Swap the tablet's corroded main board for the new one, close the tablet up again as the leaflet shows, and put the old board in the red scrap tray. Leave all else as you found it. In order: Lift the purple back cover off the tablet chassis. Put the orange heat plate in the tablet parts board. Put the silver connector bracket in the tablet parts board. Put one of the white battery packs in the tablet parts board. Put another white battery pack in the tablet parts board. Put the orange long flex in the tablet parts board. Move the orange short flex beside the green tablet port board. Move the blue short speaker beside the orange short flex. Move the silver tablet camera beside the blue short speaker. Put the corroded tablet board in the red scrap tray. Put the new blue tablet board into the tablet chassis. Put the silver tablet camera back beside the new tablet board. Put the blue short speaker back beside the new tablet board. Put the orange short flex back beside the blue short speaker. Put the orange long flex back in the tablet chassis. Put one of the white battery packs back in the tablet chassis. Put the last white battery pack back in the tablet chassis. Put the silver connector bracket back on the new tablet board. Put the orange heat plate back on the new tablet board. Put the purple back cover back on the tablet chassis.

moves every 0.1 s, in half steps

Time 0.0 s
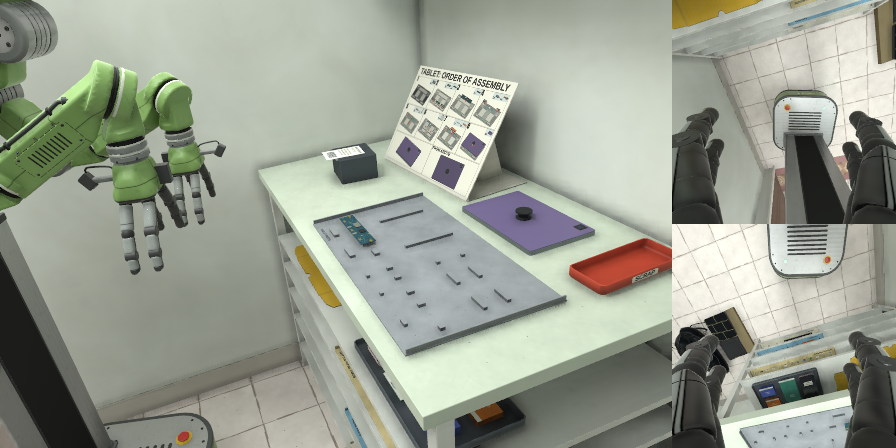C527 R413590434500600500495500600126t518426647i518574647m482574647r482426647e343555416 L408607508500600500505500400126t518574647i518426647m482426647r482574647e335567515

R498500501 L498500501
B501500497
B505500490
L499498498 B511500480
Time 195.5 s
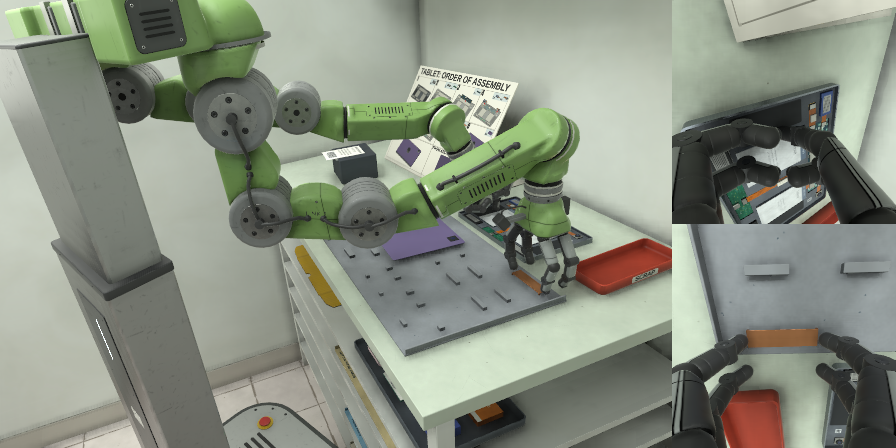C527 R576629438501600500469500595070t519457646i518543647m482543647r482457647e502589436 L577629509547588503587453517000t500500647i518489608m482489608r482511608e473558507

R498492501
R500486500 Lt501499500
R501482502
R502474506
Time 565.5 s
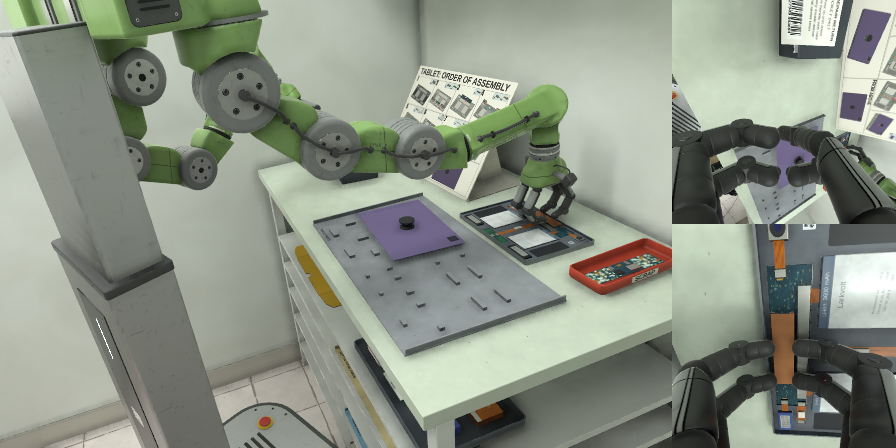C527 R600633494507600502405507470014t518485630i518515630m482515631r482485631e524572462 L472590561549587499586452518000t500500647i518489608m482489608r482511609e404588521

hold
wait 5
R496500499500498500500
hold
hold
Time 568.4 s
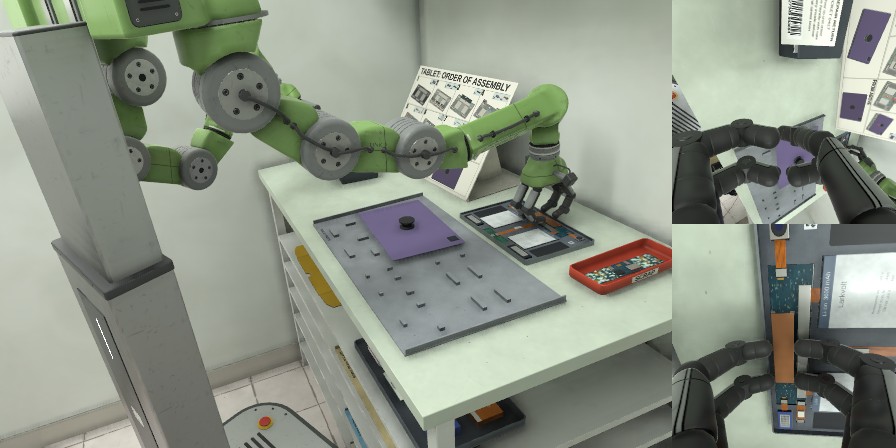C527 R600633494506600502405507470018t518482630i518517630m482517630r482483630e524572462 L472590561549587499586452518000t500500647i518489608m482489608r482511609e404588521

R496490499
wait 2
R497498499
hold
Rt500503500i500498500m500497500r500503500
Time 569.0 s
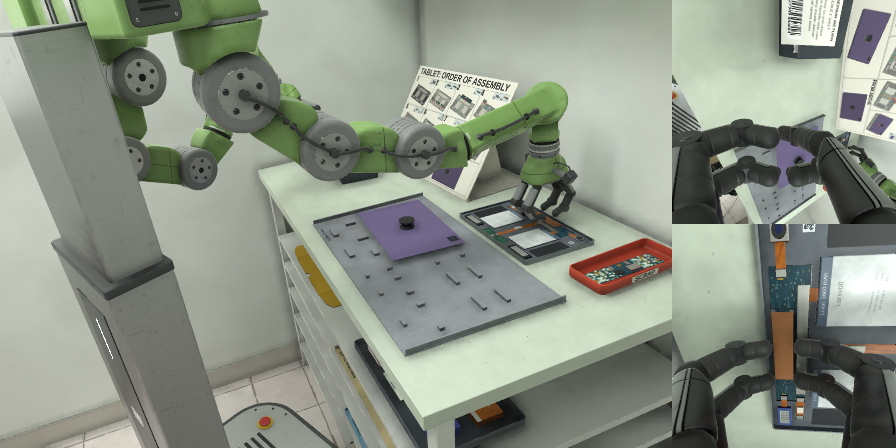C527 R599632494506600502405507469018t518482630i518517630m482517630r482483630e524572462 L472590561549587499586452518000t500500647i518489608m482489608r482511609e404588521

R499498496499500503500t500505500i500496500m500495500r500505500
R500498494499500504500i500496500
R499498492499500504500t500504500i500496500m500495500r500505500
R498500490498500505500t500503500i500495500m500495500r500505500
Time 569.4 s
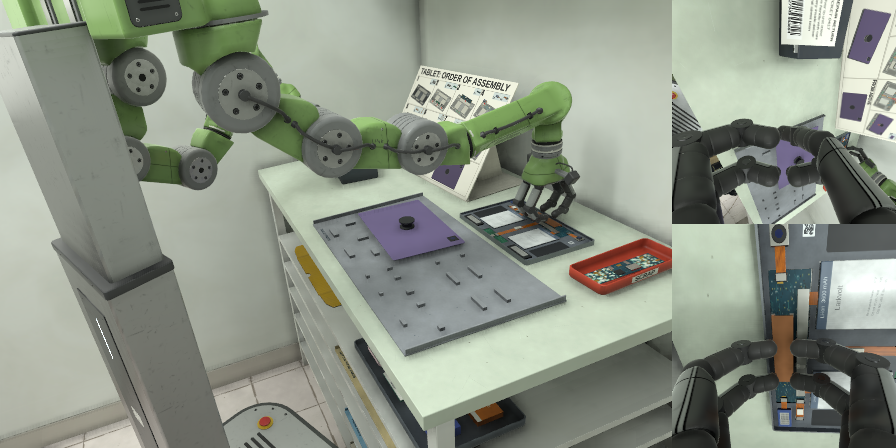C527 R600632493504600502405504469010t518487630i518513630m482513630r482487630e526570462 L472590561549587499586452518000t500500647i518489608m482489608r482511609e404588521

R498500490498500505500t500503500m500495500r500505500
R499498492t500503500i500495500m500495500r500505500
R498498494499500503500t500504500i500495500m500495500r500505500
Rt500504500i500495500m500496500r500504500
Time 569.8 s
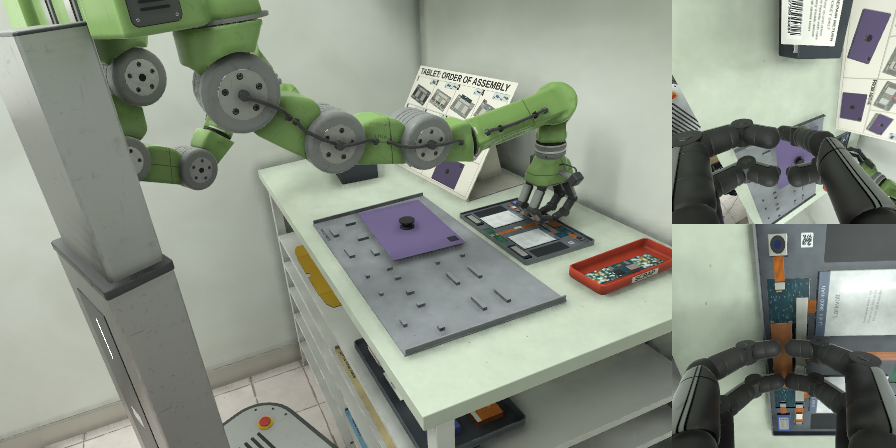C527 R600632491501600501405501469001t518491630i518508630m482507631r482493631e528567462 L472590561549587499586452518000t500500647i518489608m482489608r482511609e404588521

Rt500504500
Rt500500499i500499500m500498499r500502499
Rt500502498i500495497m500494496r500506496
Rt500504497i500492495m500491495r500509495
Rt500506497i500491495m500490494r500510494
R500498500
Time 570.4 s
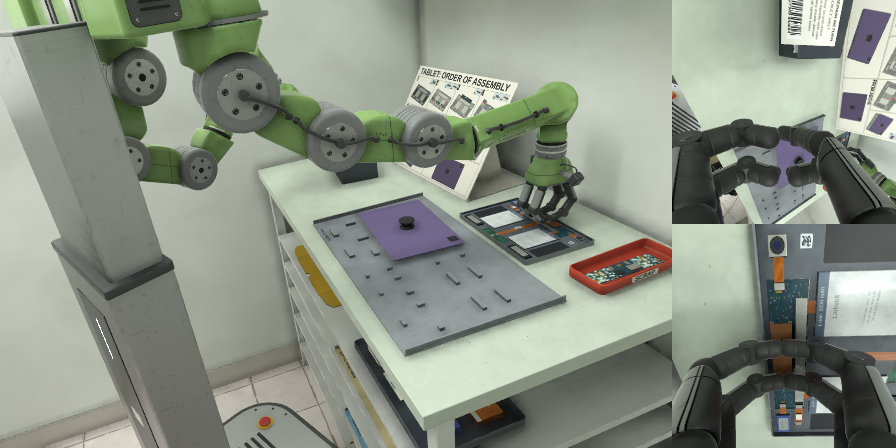C527 R600632491501600500405501469000t518493630i518505630m482506631r482494631e528567462 L472590561549587499586452518000t500500647i518489608m482489608r482511609e404588521

hold
R500498500
R498502501
hold
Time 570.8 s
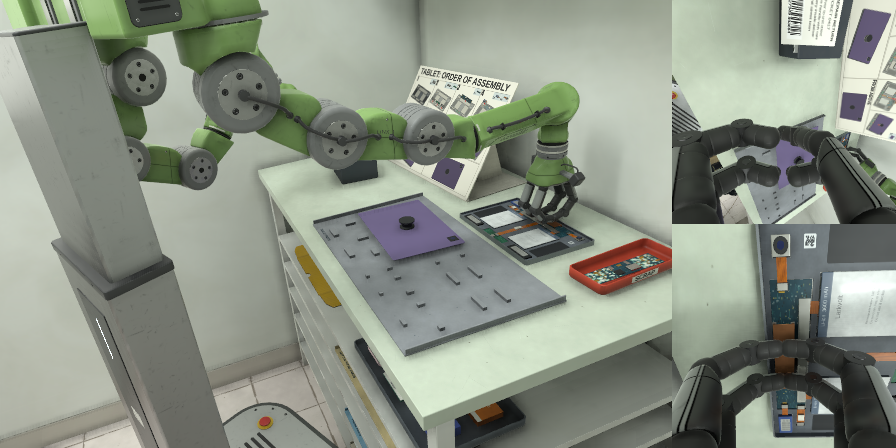C527 R601633491501600500405501469000t518494630i518505630m482506631r482494631e529566463 L472590561549587499586452518000t500500647i518489608m482489608r482511609e404588521

R496500501
R498500501
hold
R496500499
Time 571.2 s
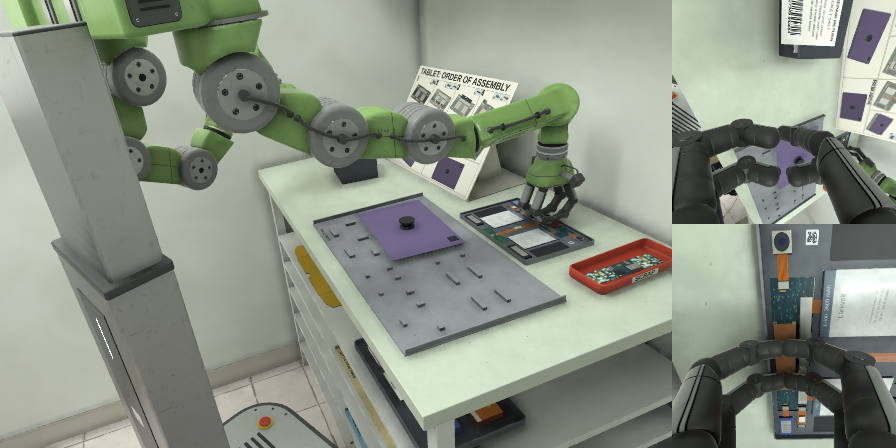C527 R601633492501600500405501469000t518494630i518505630m482506631r482494631e529565463 L472590561549587499586452518000t500500647i518489608m482489608r482511609e404588521

R496502499
hold
R497502499
hold
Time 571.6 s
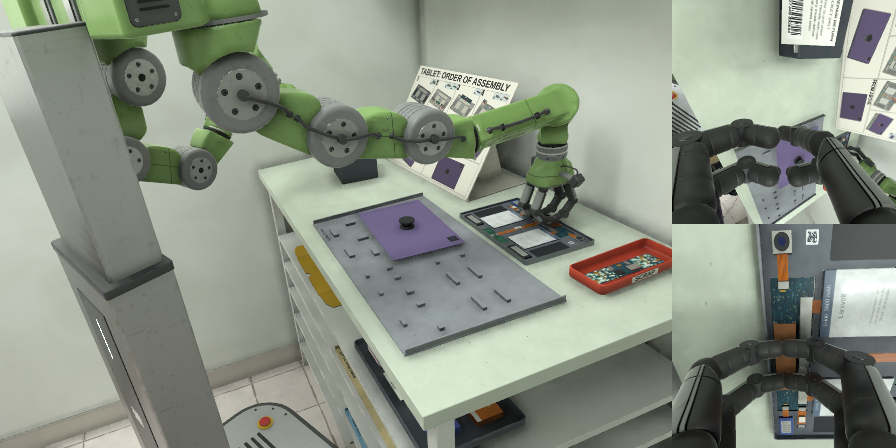C527 R601633492501600501405501469000t518494630i518505630m482506630r482494631e529566463 L472589561549587499586452518000t500500647i518489608m482489608r482511609e404588521

hold
hold
R497494497
R495482498
R490462497
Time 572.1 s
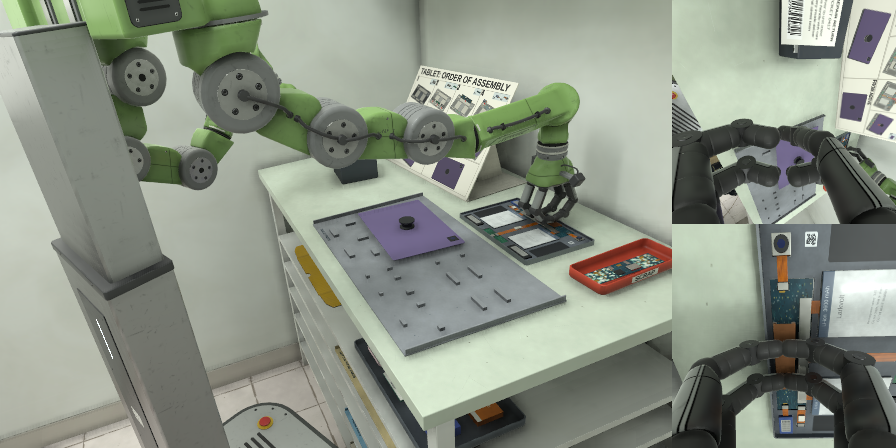C527 R601632491501600500405501469000t518494630i518505630m482506631r482494631e529566463 L473590561549587499586452518000t500500647i518489608m482489608r482511609e404588521

R482448496
R467448491
R457454488
R450458486
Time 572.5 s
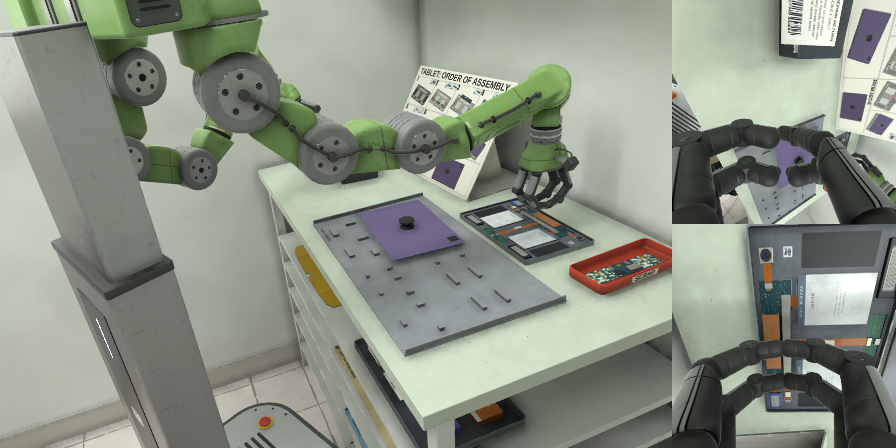C527 R595622490502600501405502469000t518494630i518505630m482506631r482494631e524570461 L472589561549587499586452518000t500500647i518489608m482489608r482511609e404588521

R448460487499502503500
R448460487
R452462485
R462470488
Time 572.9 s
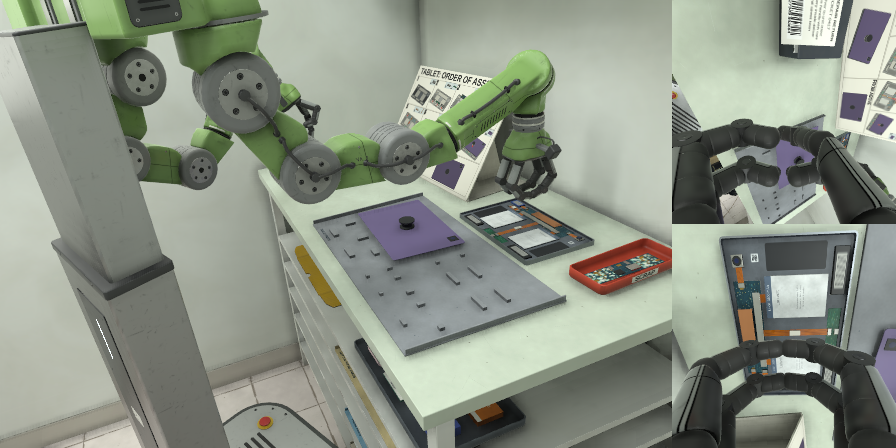C527 R586614487502600501405502470000t518494630i518505630m482506631r482494631e516572459 L472590561549587499586452518000t500500647i518489608m482489608r482511609e404588521

R473480491
R485490495
R493496498
hold
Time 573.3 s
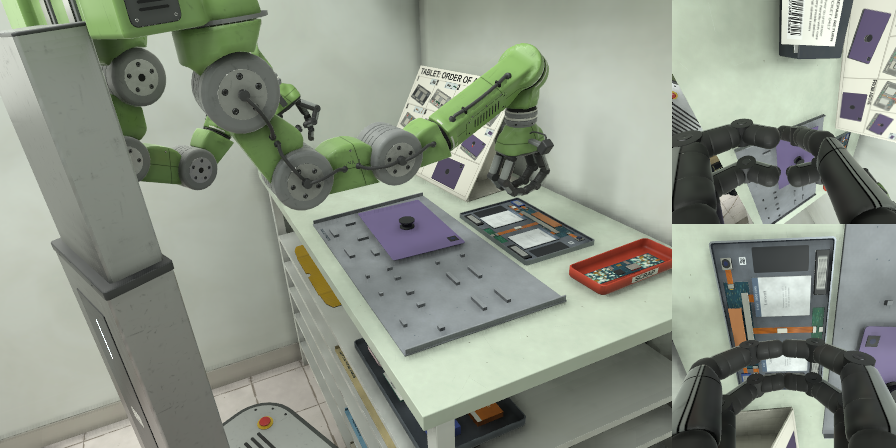C527 R582612486501600500405501470000t518494630i518505630m482506631r482494631e514572458 L472590561549587499586452518000t500500647i518489608m482489608r482511609e404588521

hold
Rt500504498i500493496m500491495r500509495
Rt500497504i500500503m500498503r500502503
Rt500478516i500523517m500522517r500478517
Rt500455519i500546519m500543519r500457519
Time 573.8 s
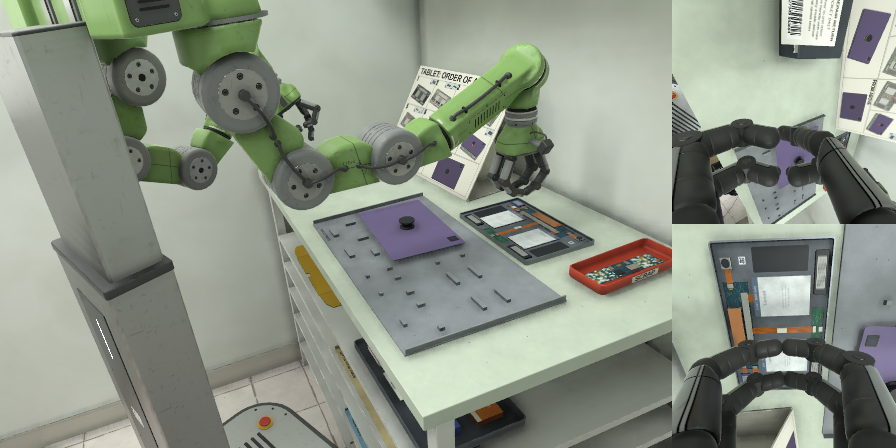C527 R582612486500600500405500470004t518488636i518509636m482509637r482491637e514571458 L472589561549587499586452518000t500500647i518489608m482489608r482511609e404588521

Rt500442512i500557513m500561512r500439512
Rt500458502i500545502m500550501r500450501
Rt500478497
Rt500490497i500515496m500512496r500488496
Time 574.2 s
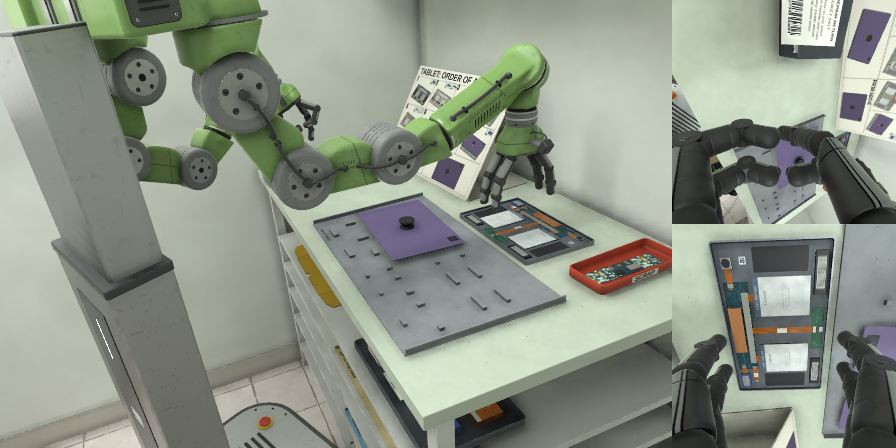C527 R582612486500600500405500470117t518432648i518566649m482570648r482430648e514571458 L472590561549587499586452518000t500500647i518489608m482489608r482511609e404588521

Ri500508498
hold
Rt500497500
Rt500502500i500499500m500499500r500501500
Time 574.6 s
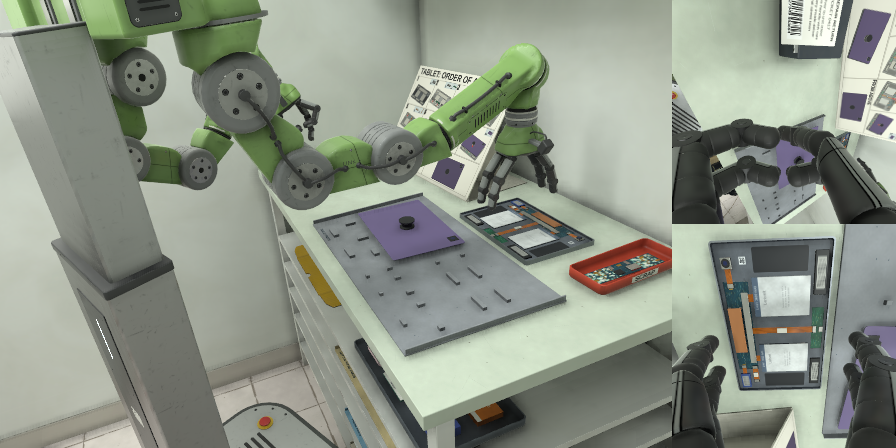C527 R582612486500600500405500470126t518426646i518574647m482574646r482426647e514571458 L472590561549587499586452518000t500500647i518489608m482489608r482511609e404588521

R490498502t500512500i500493500m500493500r500507500
R480498503i500488500m500488500r500512500
R458500507t500511500i500489500m500488500r500511500
R436504510500502500500t500507500i500489500m500489500r500511500
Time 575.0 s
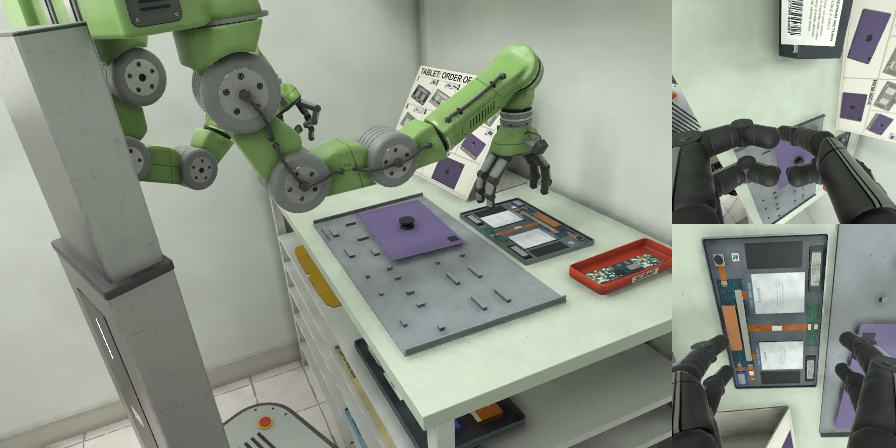C527 R578612487501600500405501470108t518438647i518563647m482562647r482437647e511573458 L473590561549587499586452518000t500500647i518489608m482489608r482511609e404588521

R416506515t500506500i500489500m500489500r500511500
R409506518498502501500t500505500i500489500m500489500r500511500
R406506521499502503500t500505500i500489500m500489500r500511500
R406504521t500506500i500489500m500489500r500511500
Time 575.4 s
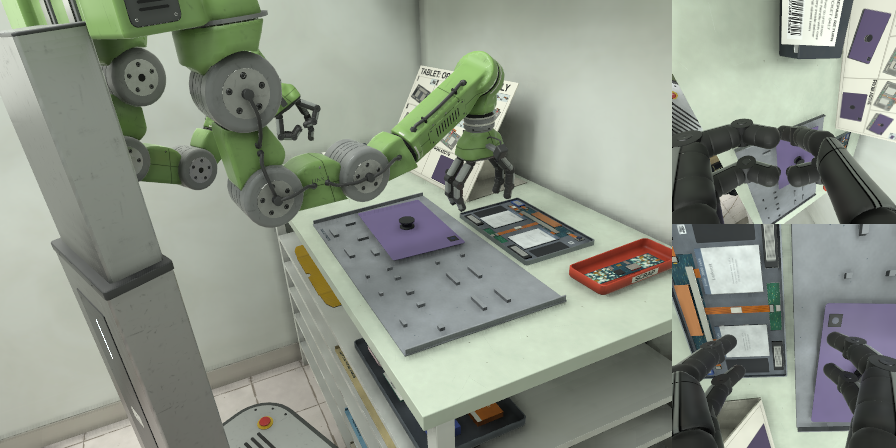C527 R561613491501600500404501472088t518445647i518550647m482550647r482450647e497578456 L472589561549587499586452518000t500500647i518489608m482489608r482511609e404588521

R406504521499502503500t500507500i500489500m500488500r500511500
R407506519t500508500i500489500m500488500r500512500
R407508519501502502500t500509500i500495500m500495500r500505500
R407508519501504502500t500509500i500495500m500495500r500505500
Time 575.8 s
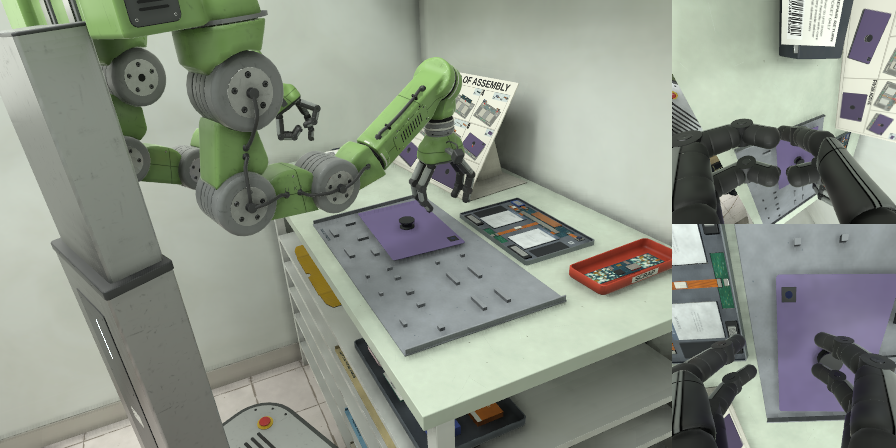C527 R542615495501600500404501473067t518455647i518538647m482537647r482462647e484580453 L472590561549587499586452518000t500500647i518489608m482489608r482511609e404588521

R415516518t500509500i500496500m500497500r500504500
R425528516499502503500t500500499i500498500m500498500r500502500
R446532511t500504500i500491499m500491499r500509499
R468528505t500503500i500498500m500499500r500501500
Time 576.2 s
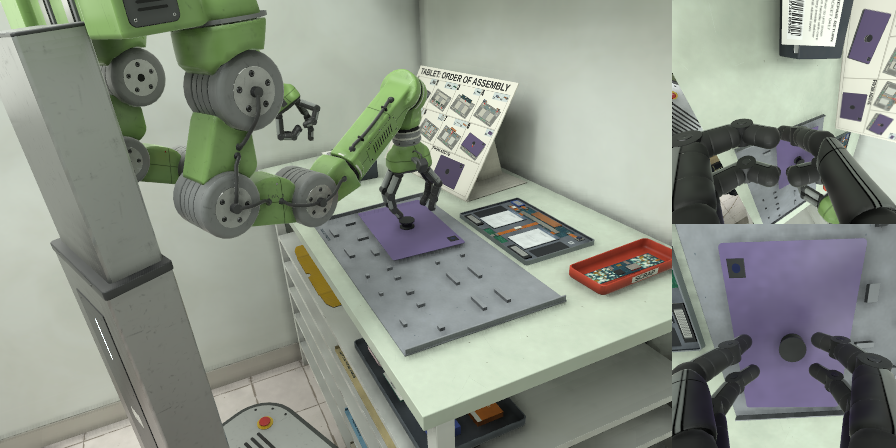C527 R527619498501600500403501475058t518460646i518534647m482534647r482466647e474585450 L472589561549587499586452518000t500500647i518489608m482489608r482511609e404588521

R485516501t500503500i500497499m500497499r500503499
R494506500t500503500i500503500m500503500r500497500
Ri500502500r500498500
hold
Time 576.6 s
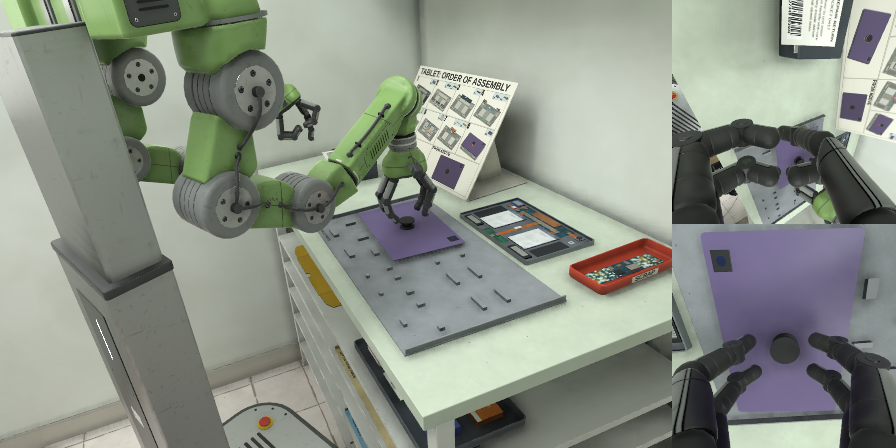C527 R525621499500600500403500475052t518465647i518533646m482533646r482466646e474587450 L472590561549587499586452518000t500500647i518489608m482489608r482511609e404588521

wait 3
R499500498
hold
R499500498
hold
hold
Rt500501500i500499500m500499500r500501500
R498502501t500503500i500496500m500496500r500504500
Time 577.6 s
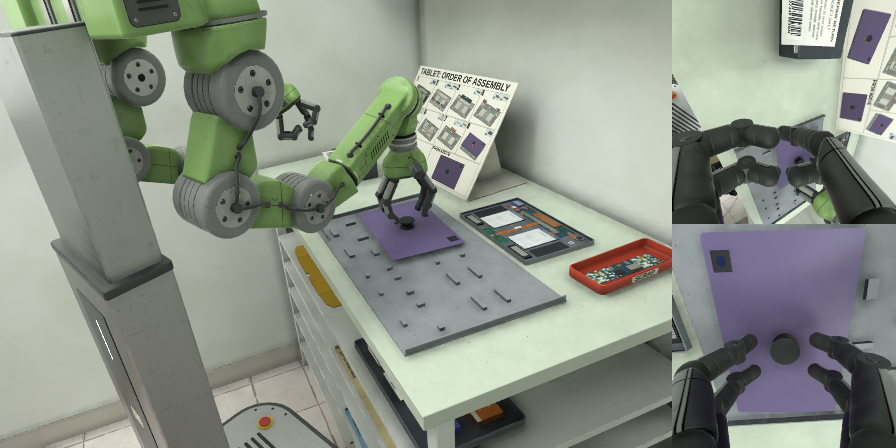C527 R525622499500600500403500475051t518466647i518533647m482533646r482466647e474587450 L472590561549587499586452518000t500500647i518489608m482489608r482511609e404588521

R496506501t500501500i500499500m500500501r500501500
R496510501t500502500i500497500m500497500r500503500
R498510501t500501500i500501500m500501500r500499500
R498510501r500499500
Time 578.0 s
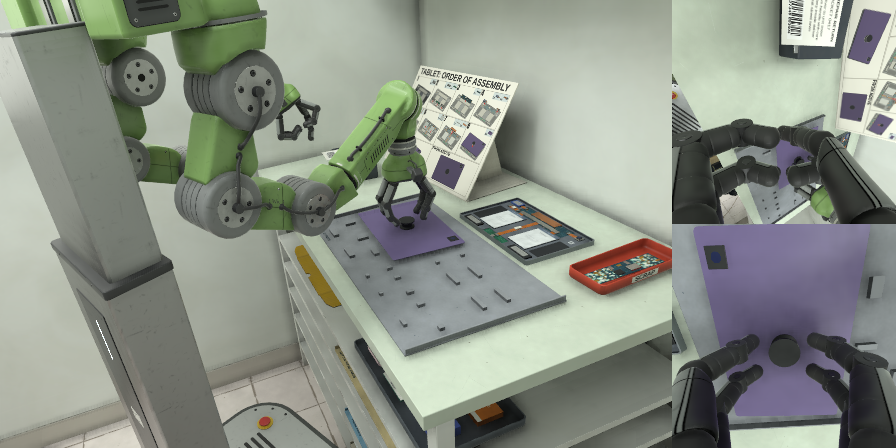C527 R525624499500600500403500475047t518468647i518531647m482532647r482468647e473588450 L472590561549587499586452518000t500500647i518489608m482489608r482511609e404588521

R498510501i500501500m500501500r500499500
R499512498
R499512498
R499510498
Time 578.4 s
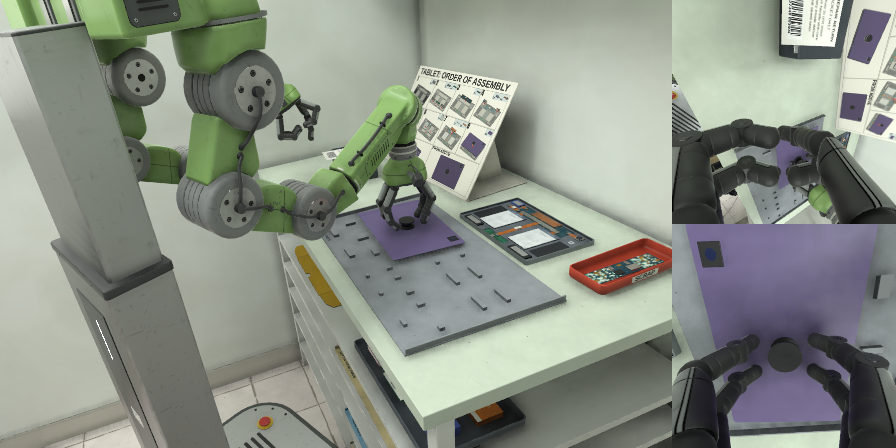C527 R525626499500600500403500475047t518468647i518532647m482532647r482468647e473590450 L472590561549587499586452518000t500500647i518489608m482489608r482511609e404588521

R500508500
R500508500
hold
hold
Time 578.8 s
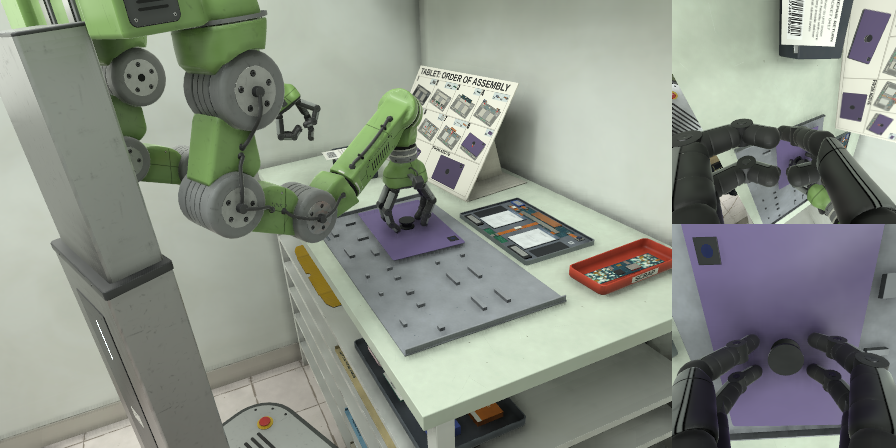C527 R525628500500600500403500475047t518468647i518532647m482532647r482468647e474592450 L472590561549587499586452518000t500500647i518489608m482489608r482511609e404588521

hold
Rt500505500i500496500m500496500r500504500
Ri500495500m500495500r500505500
R497500497t500505500i500495500r500505500
Rt500505500i500495500m500495500r500505500
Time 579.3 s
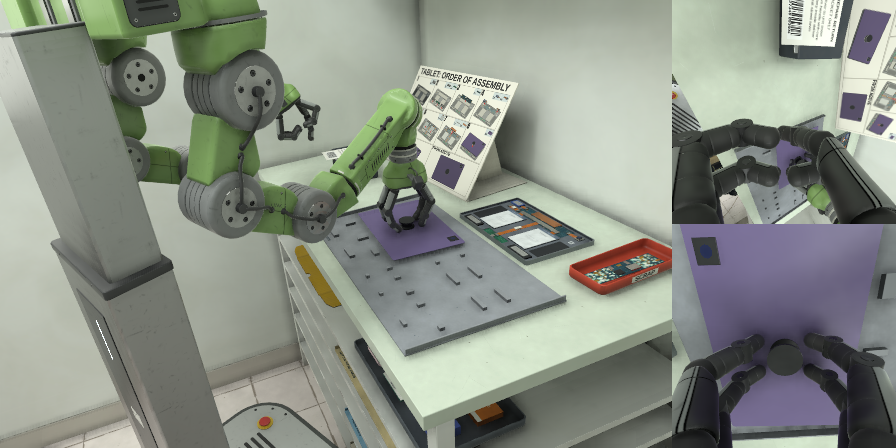C527 R525628499500600500403500475037t518474647i518527647m482528647r482472647e473592450 L472590561549587499586452518000t500500647i518489608m482489608r482511609e404588521

R497502499t500505500i500495500m500495500r500505500
Rt500505500i500495500m500495500r500505500
R499502498t500505500i500495500m500495500r500505500
Rt500505500i500495500m500495500r500505500
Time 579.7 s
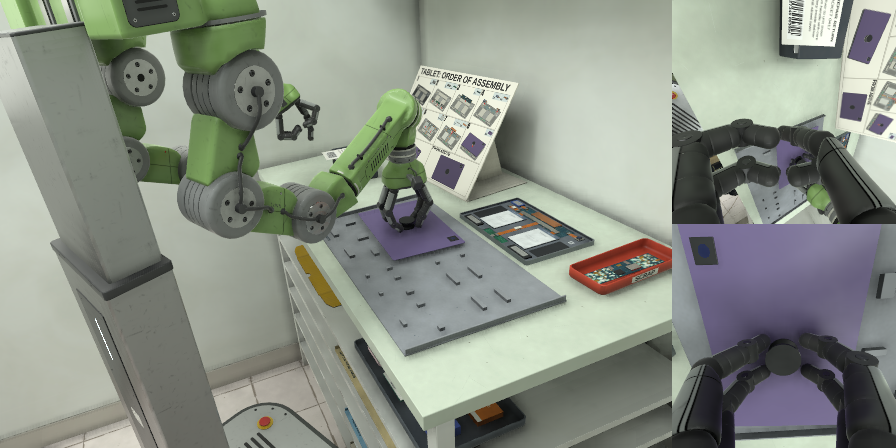C527 R525628499500600500403500475026t518480647i518522647m482525647r482478647e473592449 L472589561549587499586452518000t500500647i518489608m482489608r482511609e404588521

Rt500505500i500495500m500495500r500505500
Rt500505500i500495500m500495500r500505500
Rt500505500i500495500m500495500r500505500
R499504498t500501500i500495500m500494500r500505500
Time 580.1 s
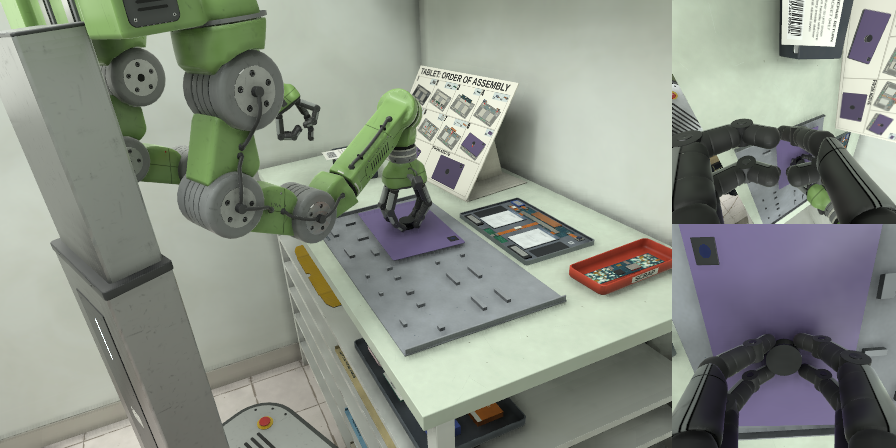C527 R525628499500600500403500475016t518485647i518517647m482522647r482483647e473592449 L472590561549587499586452518000t500500647i518489608m482489608r482511609e404588521

R499504498t500499500i500495500m500494500r500505500
Ri500495500m500494500r500505500
Ri500495500r500505500
Ri500494500m500494500r500506500
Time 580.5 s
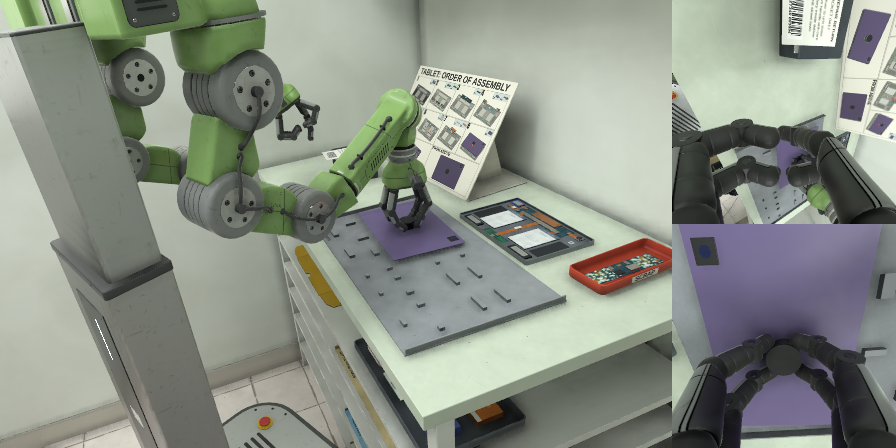C527 R525628499500600500403500475014t518483647i518514647m482517647r482486647e473592449 L472589561549587499586452518000t500500647i518489608m482489608r482511609e404588521

Rm500494500r500506500
Ri500493499m500494500r500507499
Ri500492499m500494500r500508499
Ri500492499m500493499r500508499
Ri500491499m500492499
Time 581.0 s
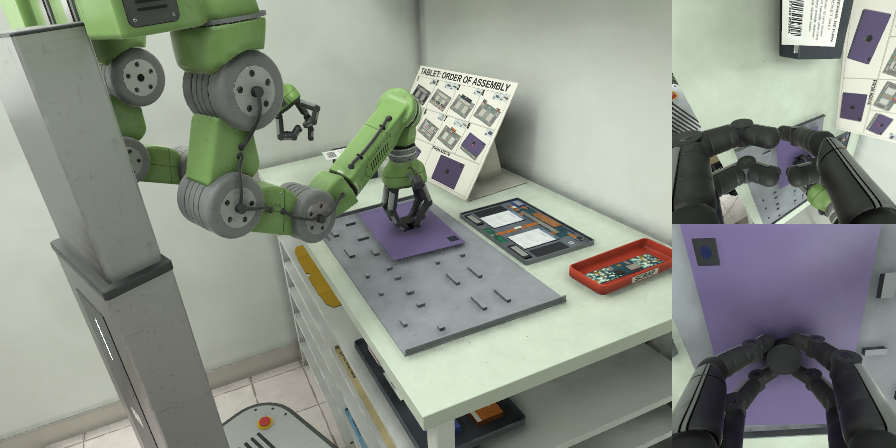C527 R525627500501600500403501475013t518483647i518513649m482513648r482488649e473592450 L472589561549587499586452518000t500500647i518489608m482489608r482511609e404588521

Ri500491498m500491498
Rt500502499i500493497m500495498r500507497
Rt500512495i500480490m500482491r500520490
Rt500520491i500468482m500470483r500533482
Rt500525487i500461475m500463476r500540475
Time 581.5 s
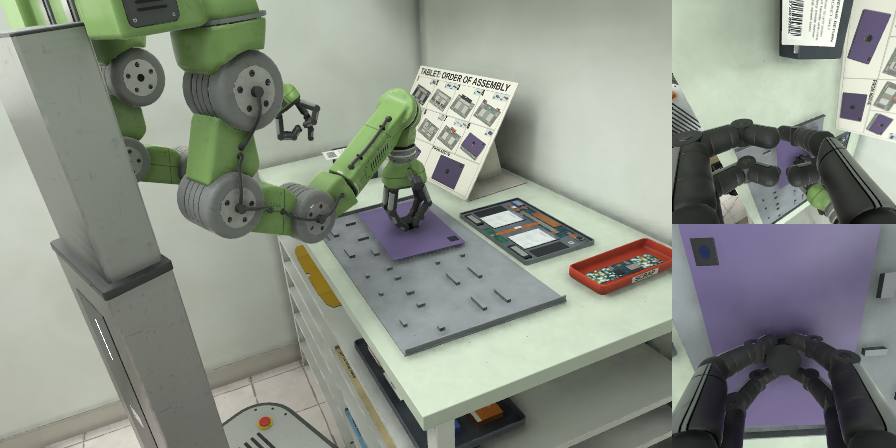C527 R525628500500600500403500475007t519487646i518510647m482509647r482490647e473592449 L472590561549587499586452518000t500500647i518489608m482489608r482511609e404588521

Ri500463477r500537477
Rt499520489
R499502498500500500500m500468479
hold
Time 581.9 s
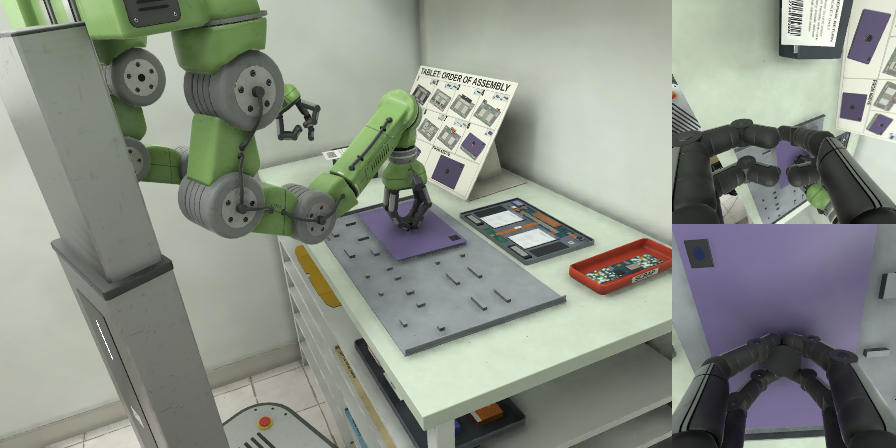C527 R525628499500600500403500475001t520490645i518507645m482506645r482492646e473592449 L472590561549587499586452518000t500500647i518489608m482489608r482511609e404588521

R497500499i500467479
hold
R497496499
R497490499
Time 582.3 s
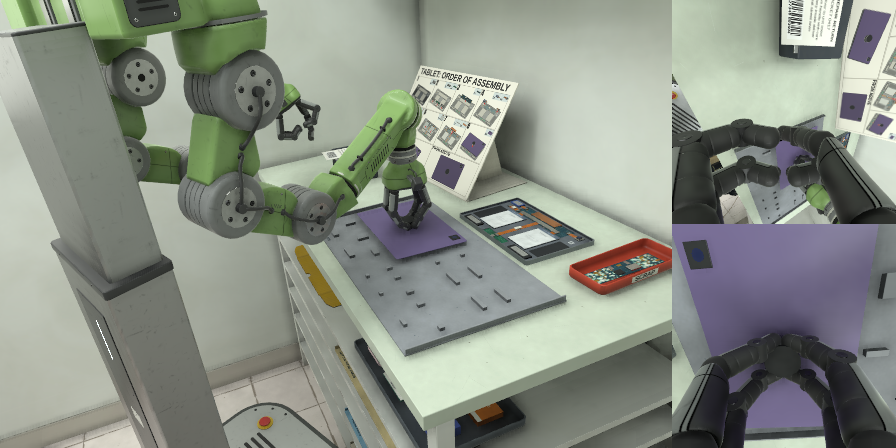C527 R525628499500600500403500475000t520490644i518505645m482505645r482493645e473592449 L472590561549587499586452518000t500500647i518489608m482489608r482511609e404588521

R499484498
R501476497
R503470490
R508468482
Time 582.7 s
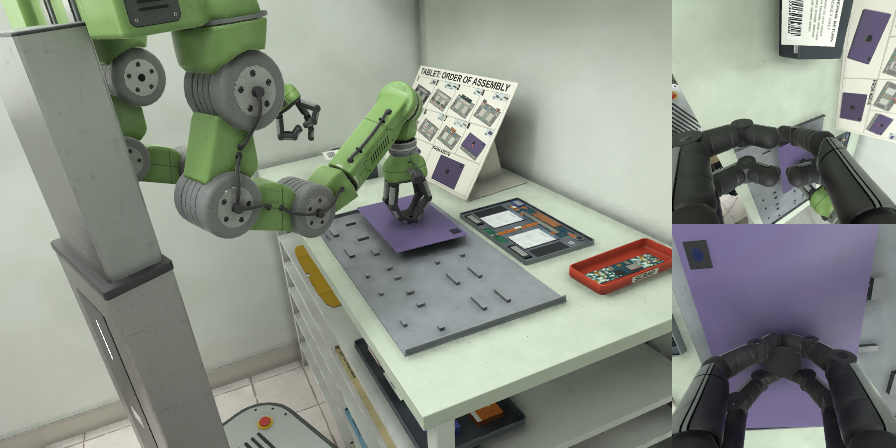C527 R526623498500600500403500475000t520490644i518505645m482505645r482493645e473589449 L472590561549587499586452518000t500500647i518489608m482489608r482511609e404588521

R518478468
R527490456
R531496451500498500500
R533498450
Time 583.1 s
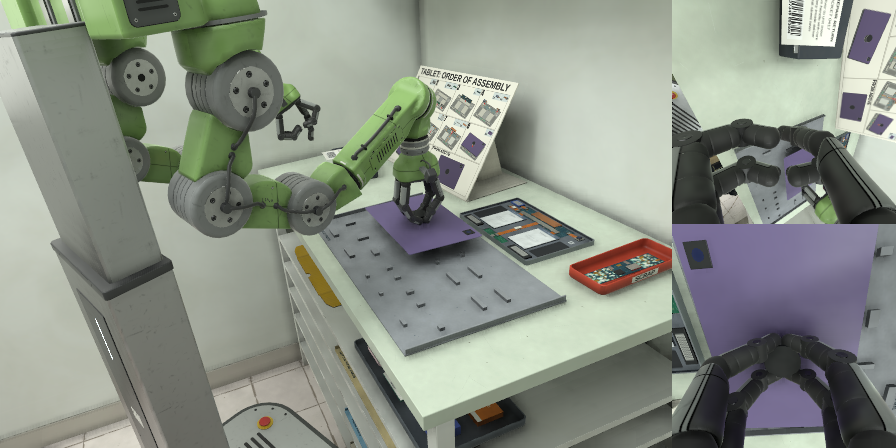C527 R531621490500600500403500474000t520490644i518505645m482505645r482493645e474586447 L472589561549587499586452518000t500500647i518489608m482489608r482511609e404588521

R534500447
R536500447
R539498454
R544498463
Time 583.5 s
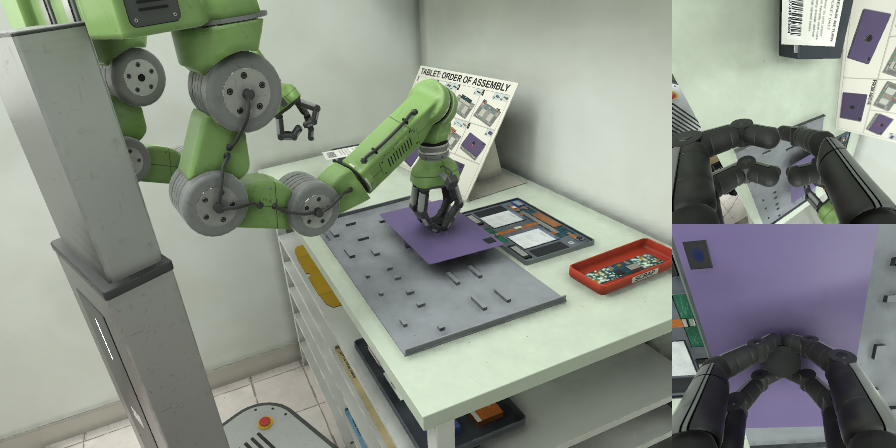C527 R539621480500600500403500474000t520490644i518505645m482505645r482493645e476585445 L472589561549587499586452518000t500500647i518489608m482489608r482511609e404588521

R552498473
R558500483
R559498498
R558496507
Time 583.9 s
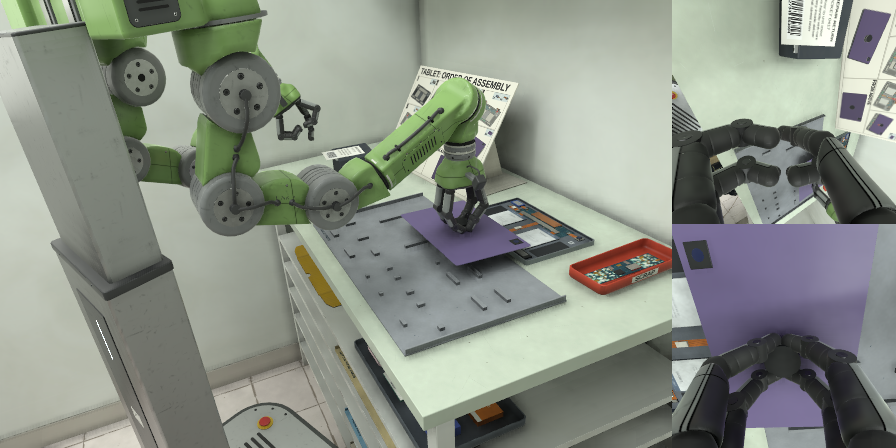C527 R551621477500600500403500474000t520490644i518505645m482505645r482493645e484584447 L472590561549587499586452518000t500500647i518489608m482489608r482511609e404588521

R556496514
R557496516
R559498515499498498500
R559498517
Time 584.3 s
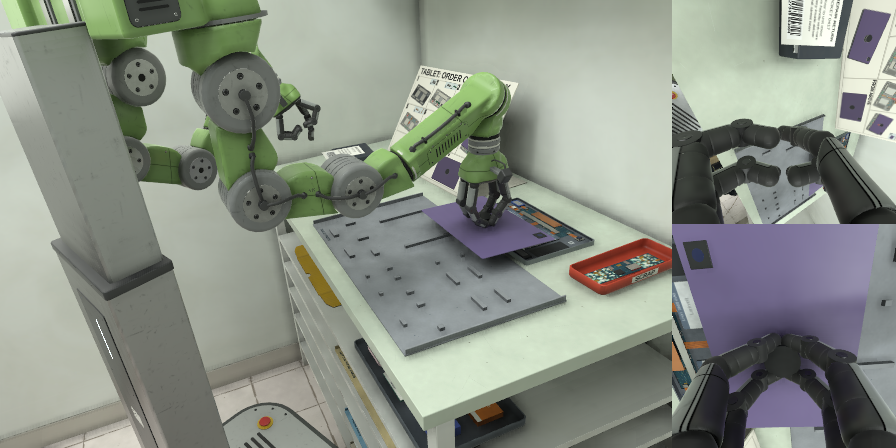C527 R564621480499600499404499473000t520490644i518505645m482505645r482493645e496582451 L472589561549587499586452518000t500500647i518489608m482489608r482511609e404588521

R559498515
R559498515
R556498514
R552500515
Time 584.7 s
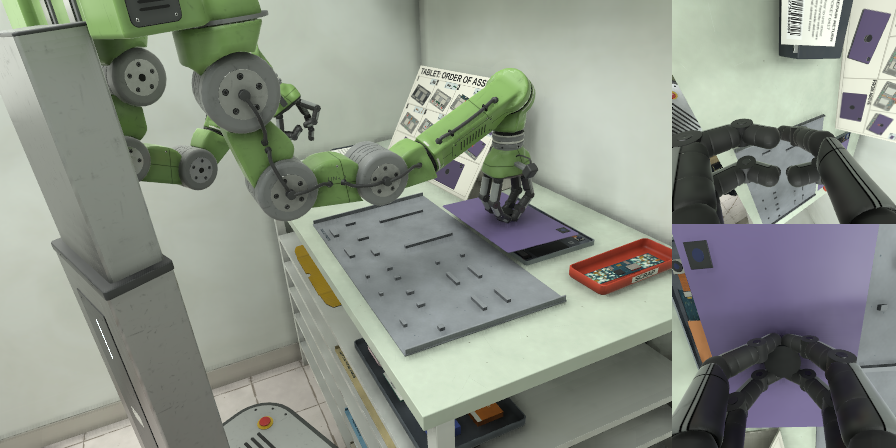C527 R576622483499600499404499473000t520490644i518505645m482505645r482493645e507579455 L472590561549587499586452518000t500500647i518489608m482489608r482511609e404588521

R546504515
R538510512
R529514509
R520514508
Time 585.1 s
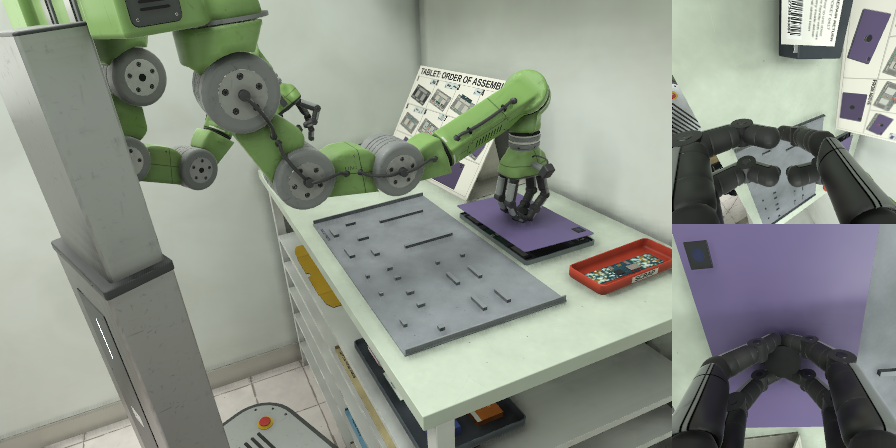C527 R584624485499600499404499473000t520490644i518505645m482505645r482493645e514577457 L473590561549587499586452518000t500500647i518489608m482489608r482511609e404588521

R513510506
R506504504
hold
R497498499502500499500
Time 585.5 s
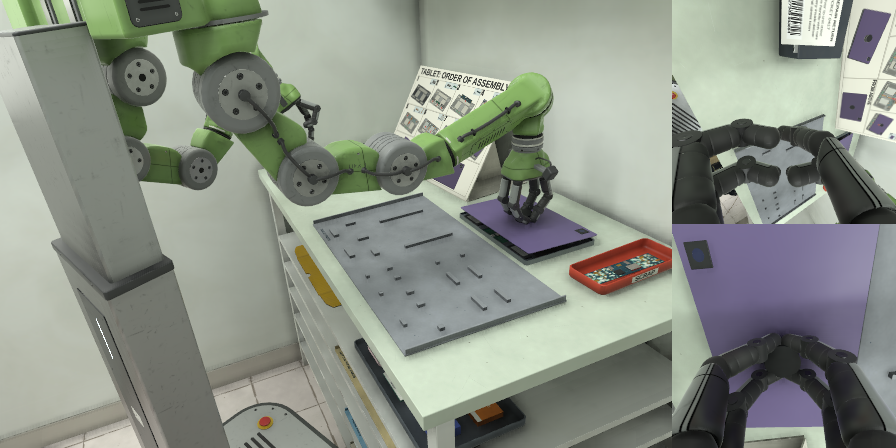C527 R586625486500600500404500473000t520490644i518505645m482505645r482493645e516577458 L472590561549587499586452518000t500500647i518489608m482489608r482511609e404588521

R497498499
hold
hold
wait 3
R496496499
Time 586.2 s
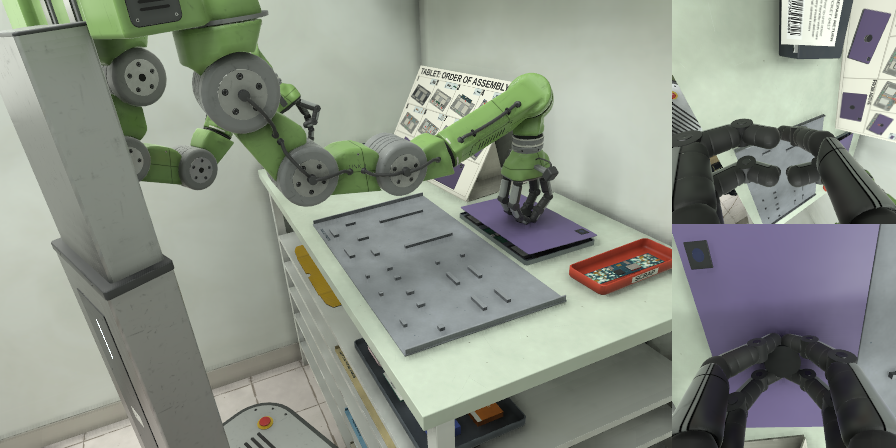C527 R586626486500600500404500473000t520490644i518505645m482505645r482493645e516577458 L472590561549587499586452518000t500500647i518489608m482489608r482511609e404588521

hold
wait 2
R497500499
R496502499499500498500
R496504501501500497500
